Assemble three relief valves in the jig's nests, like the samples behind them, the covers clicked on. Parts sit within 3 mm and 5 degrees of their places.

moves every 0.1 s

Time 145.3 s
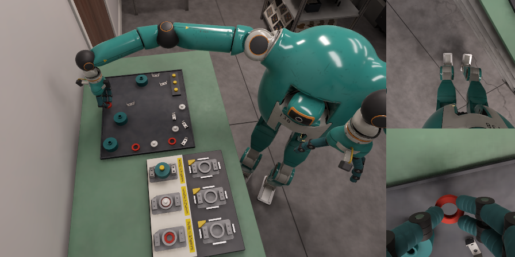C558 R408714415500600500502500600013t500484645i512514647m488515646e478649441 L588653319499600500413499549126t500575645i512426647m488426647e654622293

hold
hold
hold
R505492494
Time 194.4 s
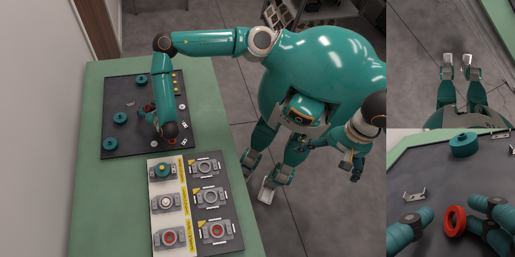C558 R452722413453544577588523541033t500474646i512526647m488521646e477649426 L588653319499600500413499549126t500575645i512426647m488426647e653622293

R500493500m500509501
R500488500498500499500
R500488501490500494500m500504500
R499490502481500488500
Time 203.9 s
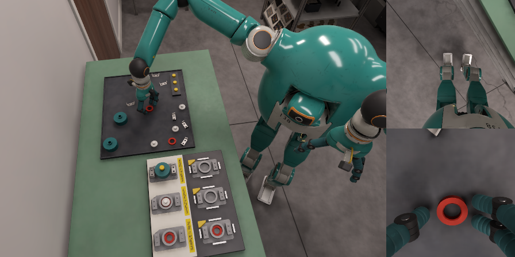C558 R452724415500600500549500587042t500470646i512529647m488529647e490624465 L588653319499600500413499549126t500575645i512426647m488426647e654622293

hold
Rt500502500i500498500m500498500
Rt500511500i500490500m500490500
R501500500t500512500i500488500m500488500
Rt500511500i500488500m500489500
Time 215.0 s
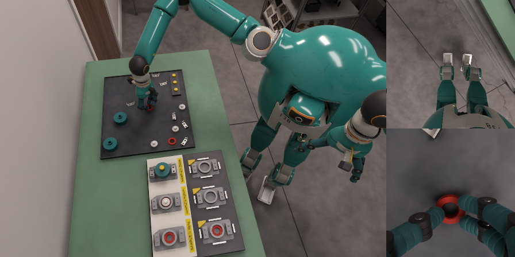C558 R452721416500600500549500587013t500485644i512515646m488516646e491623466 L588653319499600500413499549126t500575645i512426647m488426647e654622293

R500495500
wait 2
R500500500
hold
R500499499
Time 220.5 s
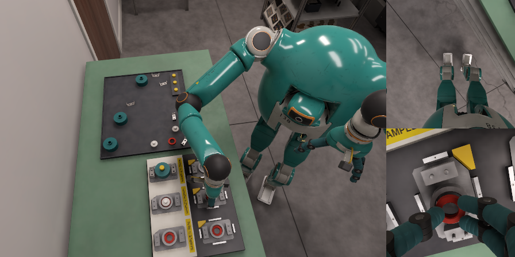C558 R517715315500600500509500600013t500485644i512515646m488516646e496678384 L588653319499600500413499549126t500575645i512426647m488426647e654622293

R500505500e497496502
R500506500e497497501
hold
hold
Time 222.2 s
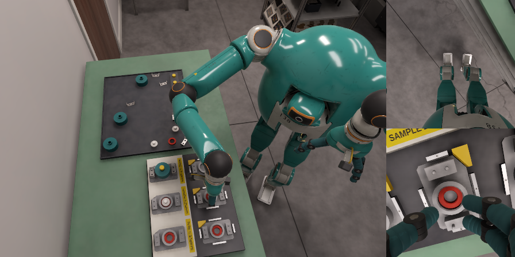C558 R517710315500600500509500600023t500479645i512520647m488519647e492666384 L588653319499600500413499549126t500575645i512426647m488426647e654622293

hold
R499499501t500499500i500501500m500501500
R495495507e493491507
R490491516500499500500e486482516
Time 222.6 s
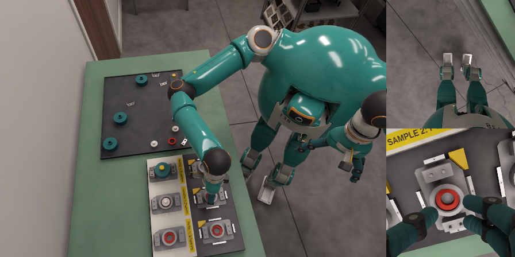C558 R516709317500600500508500600024t500479645i512520647m488520647e491664385 L588653319499600500413499549126t500575645i512426647m488426647e654622293

R484490526500498500500e481477528
R478492535500498500500e479481537
R475495541500498500500
R475498542501498500500
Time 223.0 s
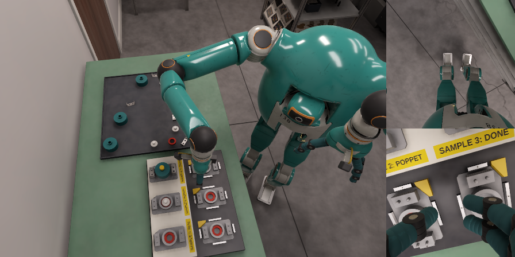C558 R506706333499600500505500600025t500479645i512520647m488520647e482657401 L588653319499600500413499549126t500575645i512426647m488426647e654622293

R474498542501498500500
R474500542500498500500
R474502542500497499500
R474503542
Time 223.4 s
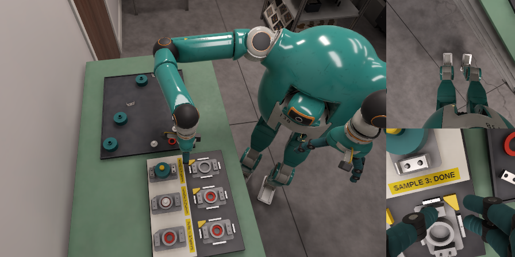C558 R494706352500600499502501600025t500479645i512520647m488520647e477652422 L588653319499600500413499549126t500575645i512426647m488426647e654622293

R474505542501498500500
R475508540501497500500
R477511537
R480513533500498500500
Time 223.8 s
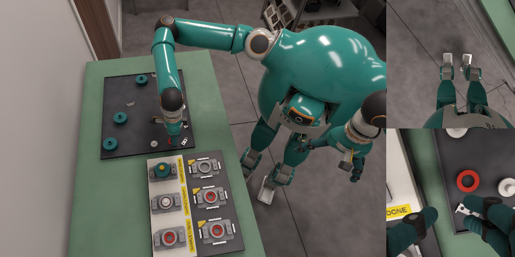C558 R483710369500600500499500600025t500479645i512520647m488520647e478644441 L588653319499600500413499549126t500575645i512426647m488426647e654622293

R486513523
R491513514500499500500
R496508506
R499503501
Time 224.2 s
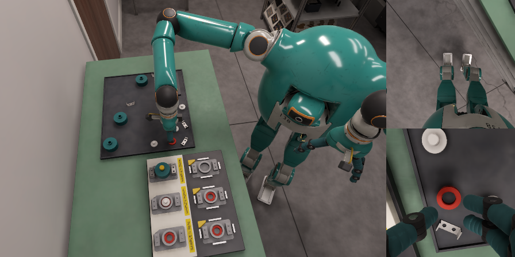C558 R480714374500600500497500600025t500479645i512520647m488520647e480641448 L588653319499600500413499549126t500575645i512426647m488426647e654622293

hold
R500500500
R500501500
R500507499
R500514499501499500500
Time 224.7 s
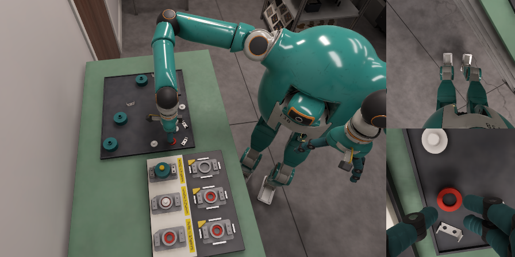C558 R480717374500600500497500600025t500479645i512520647m488520647e479642447 L588653319499600500413499549126t500575645i512426647m488426647e654622293

R500517499
R500517499
R500512500
R500506500
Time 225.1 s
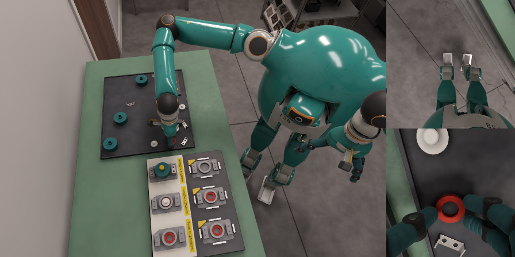C558 R480723374500600501496499600025t500479645i512520647m488520647e479646446 L588653319499600500413499549126t500575645i512426647m488426647e654622293

R500502500
R500501500
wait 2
Rt500508500i500495500m500494500
Rt500510500
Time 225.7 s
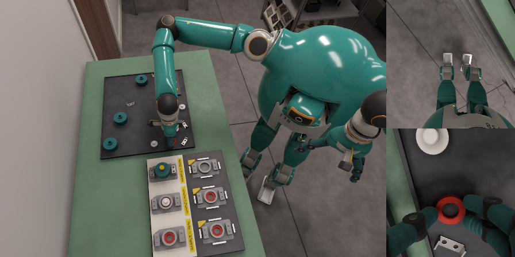C558 R480723374500600501496499600023t500480645i512520647m488520647e479646446 L588653319499600500413499549126t500575645i512426647m488426647e654622293

Rt500505500i500495500
R500501501t500504500i500494500m500494500
Rt500501499i500498499m500497499
Rt500503499i500498499
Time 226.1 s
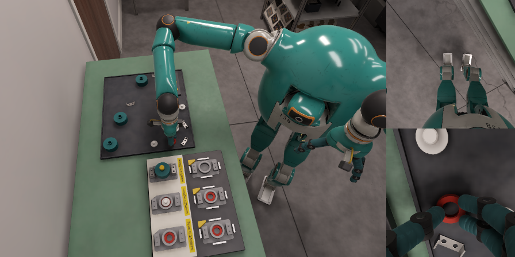C558 R480723374500600500496500600013t500485645i512516647m488516647e479646446 L588653319499600500413499549126t500575645i512426647m488426647e654622293

Rm500497498
R500501500
Rm500497499
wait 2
Rt500505498i500496498m500496498
hold
Rm500495498
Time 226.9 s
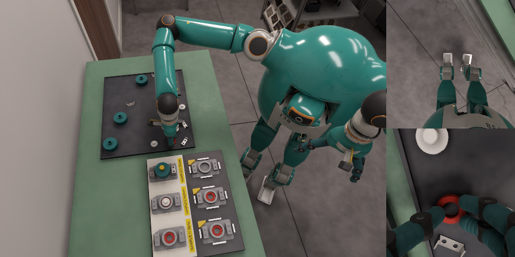C558 R480723374500600500496500600013t500486645i512516646m488516646e479646446 L588653319499600500413499549126t500575645i512426647m488426647e654622293

hold
hold
R500500500
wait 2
R500499500
hold
R500498500
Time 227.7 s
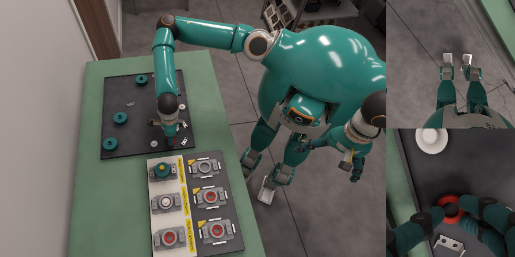C558 R480723374500600501496499600013t500486645i512516646m488516646e479646446 L588653319499600500413499549126t500575645i512426647m488426647e654622293

R500497500
R500495500
R500493500
R500490500
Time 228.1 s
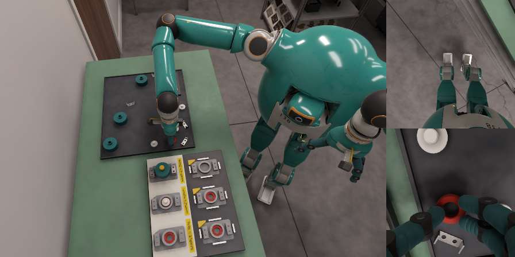C558 R480721374500600501496499600013t500486645i512516646m488516646e479645446 L588653319499600500413499549126t500575645i512426647m488426647e654622293

R500487500
R500486500
R500487500
R500492500
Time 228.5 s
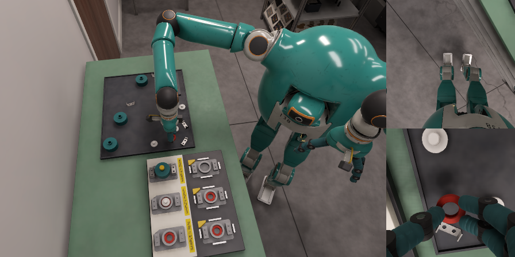C558 R480715374500600501496499600013t500486645i512516646m488516646e479642447 L588653319499600500413499549126t500575645i512426647m488426647e654622293

hold
hold
R504492496
R509484490
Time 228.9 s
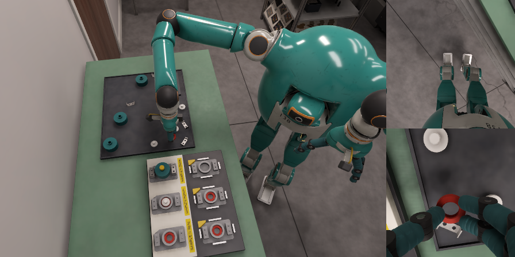C558 R481713373500600501496499600013t500486645i512516646m488516646e479642447 L588653319499600500413499549126t500575645i512426647m488426647e654622293

R518483482500501500500
R527486474
R532490468500501500500
R534495466500501500500
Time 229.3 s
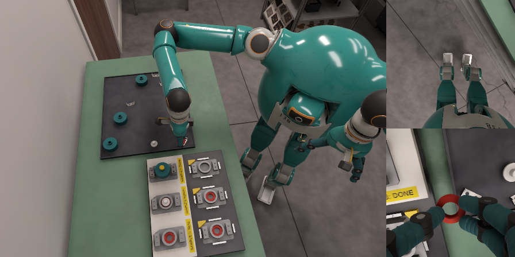C558 R492706363500600500498500600013t500486645i512516646m488516646e477647436 L588653319499600500413500549126t500575645i512426647m488426647e654622293

R534501467500501500500
R534505467499501500500
R531510469499502500500
R526515474
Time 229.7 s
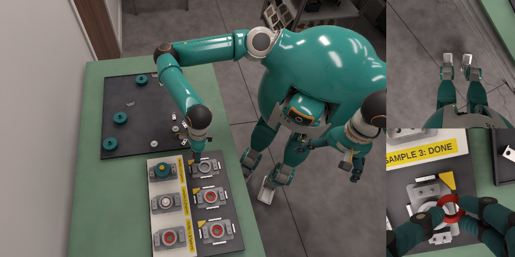C558 R507708348500600500500500600013t500486645i512516646m488516646e478656417 L588653319499600500413500549126t500575645i512426647m488426647e654622293

R518517482
R510515490
R504509496
hold
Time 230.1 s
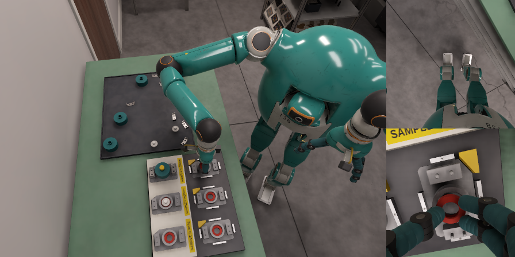C558 R512714343500600500500500600013t500486645i512516646m488516646e480661410 L588653319499600500413499549126t500575645i512426647m488426647e654622293

hold
hold
R501501501
R503503502
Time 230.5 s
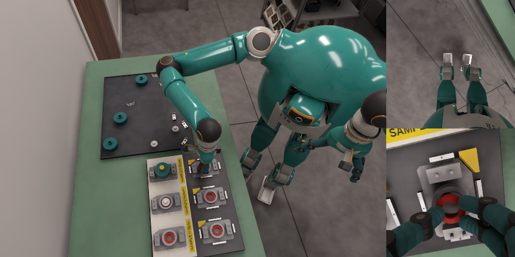C558 R513715343500600500500500600013t500486645i512516646m488516646e480661410 L588653319499600500413499549126t500575645i512426647m488426647e654622293

R502505501
R500505500
R500505500
R500505500
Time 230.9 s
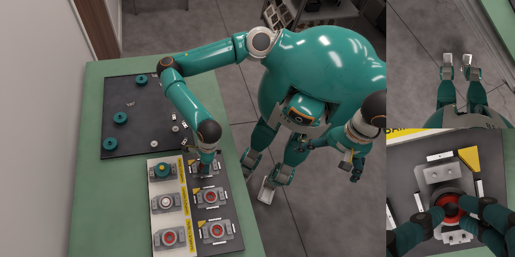C558 R513717344500600500500500600013t500486645i512516646m488516646e480662411 L588653319499600500413499549126t500575645i512426647m488426647e654622293

R500503500
hold
hold
R500501500t500504498i500497499m500496499
Rt500500499i500500499m500499499
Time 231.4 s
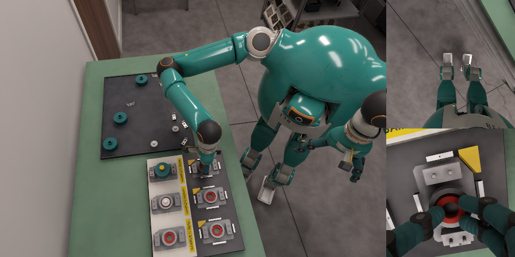C558 R513718344500600500500500600013t500485645i512516646m488516646e480663411 L588653319499600500413499549126t500575645i512426647m488426647e654622293

Rt500495500i500503500m500503500
R500499500t500494500i500504500m500504500
R500494500t500494501i500504501
R500488500
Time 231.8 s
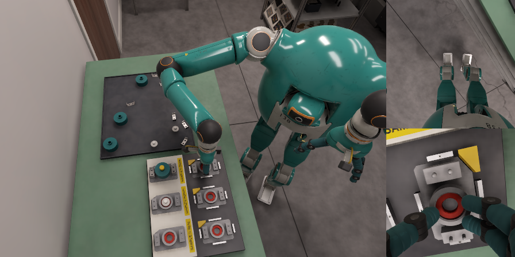C558 R513716344500600500500500600023t500480645i512519646m488519646e480662411 L588653319499600500413499549126t500575645i512426647m488426647e654622293

R500484500
R500483500
R500488500
hold
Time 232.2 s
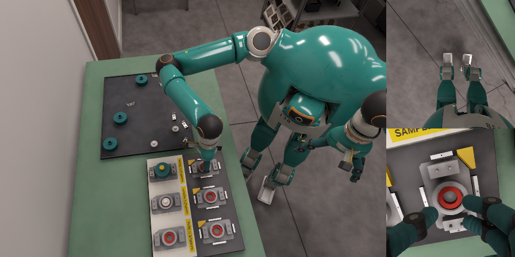C558 R513710344500600500500500600024t500479646i512520647m488520646e479659410 L588653319499600500413499549126t500575645i512426647m488426647e654622293

hold
hold
R498496510500499500500t500496500i500504500m500504500
R494491521500498500500
R489490534500496499500
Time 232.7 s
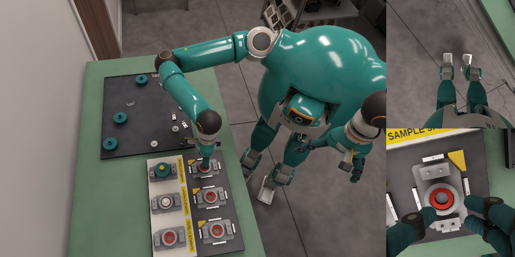C558 R512708348500600500498500600029t500476646i512522647m488522647e478657415 L588653319499600500413499549126t500575645i512426647m488426647e654622293

R486492544500494499500m500502500
R485495549500493500500
R485497551501493500500
R485499551501493500500
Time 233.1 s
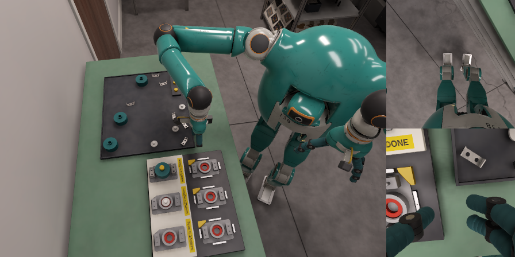C558 R505706369500600500489500599032t500475646i512524647m488524647e477646439 L588653319499600500413499549126t500575645i512426647m488426647e654622293

R485500551501494500500
R485502551501494499500
R484503551500493499500
R484505550500493500500e541438530
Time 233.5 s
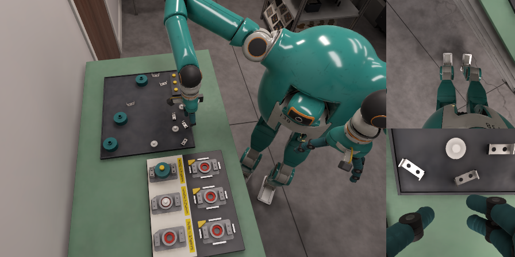C558 R498707391501600500479500598032t500475646i512524647m488524647e489620460 L588653319499600500413499549126t500575645i512426647m488426647e654622293

R485507549501494500500
R486510547501494499500
R486512542500494499500
R490514530500495500500
